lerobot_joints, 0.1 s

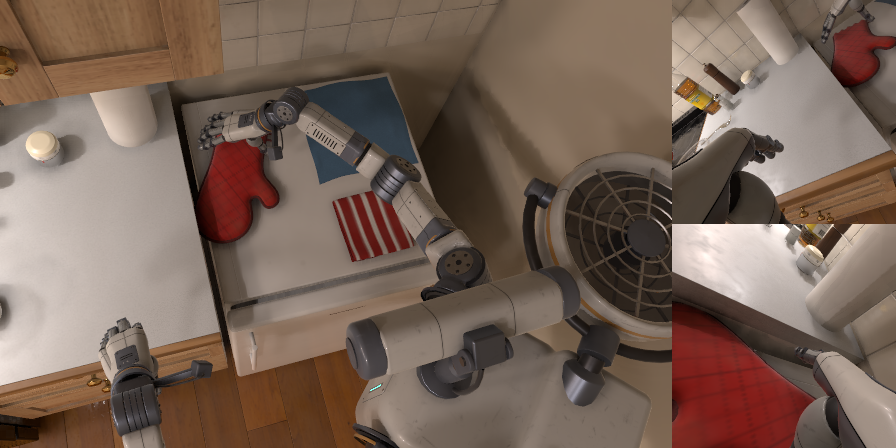R joints 55 38 -33 55 65 -65 -27, 595 -303 49, -1 1 -100, 91 41 0, 96, tips 5 -15 120, 25 135 107, 4 140 114, -16 136 106, -38 123 85. L joints 88 65 -78 107 87 -64 8, 472 191 182, 0 0 -100, -82 57 0, 96, tips 15 12 123, 21 -106 124, 4 -106 125, -13 -107 122, -28 -104 102. Torso joints 581. Camera 228 232 1252, 7 -38 -92, -86 -48 14
{"right_j1.pos": 54.8, "right_j2.pos": 38.4, "right_j3.pos": -32.6, "right_j4.pos": 54.9, "right_j5.pos": 65.3, "right_j6.pos": -65.4, "right_j7.pos": -26.8, "right_grip.pos": 100, "right_thumb_x.pos": 4.6, "right_thumb_y.pos": -15.0, "right_thumb_z.pos": 120.2, "right_index_x.pos": 25.0, "right_index_y.pos": 134.6, "right_index_z.pos": 106.8, "right_middle_x.pos": 3.7, "right_middle_y.pos": 139.6, "right_middle_z.pos": 113.6, "right_ring_x.pos": -16.3, "right_ring_y.pos": 136.2, "right_ring_z.pos": 106.1, "right_little_x.pos": -38.4, "right_little_y.pos": 123.2, "right_little_z.pos": 84.9, "left_j1.pos": 88.0, "left_j2.pos": 64.7, "left_j3.pos": -78.0, "left_j4.pos": 107.1, "left_j5.pos": 87.1, "left_j6.pos": -63.6, "left_j7.pos": 8.3, "left_grip.pos": 100, "left_thumb_x.pos": 15.0, "left_thumb_y.pos": 12.0, "left_thumb_z.pos": 123.1, "left_index_x.pos": 21.1, "left_index_y.pos": -105.7, "left_index_z.pos": 124.2, "left_middle_x.pos": 4.0, "left_middle_y.pos": -106.2, "left_middle_z.pos": 125.3, "left_ring_x.pos": -12.5, "left_ring_y.pos": -106.9, "left_ring_z.pos": 121.5, "left_little_x.pos": -28.1, "left_little_y.pos": -104.4, "left_little_z.pos": 102.2, "t1.pos": 580.9}

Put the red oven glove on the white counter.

{"right_j1.pos": 55.2, "right_j2.pos": 38.2, "right_j3.pos": -32.6, "right_j4.pos": 54.0, "right_j5.pos": 64.6, "right_j6.pos": -64.8, "right_j7.pos": -25.9, "right_grip.pos": 100, "right_thumb_x.pos": 4.4, "right_thumb_y.pos": -15.5, "right_thumb_z.pos": 119.9, "right_index_x.pos": 25.0, "right_index_y.pos": 135.5, "right_index_z.pos": 105.8, "right_middle_x.pos": 3.8, "right_middle_y.pos": 139.8, "right_middle_z.pos": 113.5, "right_ring_x.pos": -16.4, "right_ring_y.pos": 136.3, "right_ring_z.pos": 106.0, "right_little_x.pos": -38.1, "right_little_y.pos": 124.0, "right_little_z.pos": 84.0, "left_j1.pos": 88.0, "left_j2.pos": 64.7, "left_j3.pos": -78.0, "left_j4.pos": 107.1, "left_j5.pos": 87.1, "left_j6.pos": -63.6, "left_j7.pos": 8.3, "left_grip.pos": 100, "left_thumb_x.pos": 15.0, "left_thumb_y.pos": 12.0, "left_thumb_z.pos": 123.1, "left_index_x.pos": 21.1, "left_index_y.pos": -105.6, "left_index_z.pos": 124.2, "left_middle_x.pos": 4.0, "left_middle_y.pos": -106.2, "left_middle_z.pos": 125.3, "left_ring_x.pos": -12.6, "left_ring_y.pos": -106.9, "left_ring_z.pos": 121.5, "left_little_x.pos": -28.2, "left_little_y.pos": -104.4, "left_little_z.pos": 102.2, "t1.pos": 580.9}
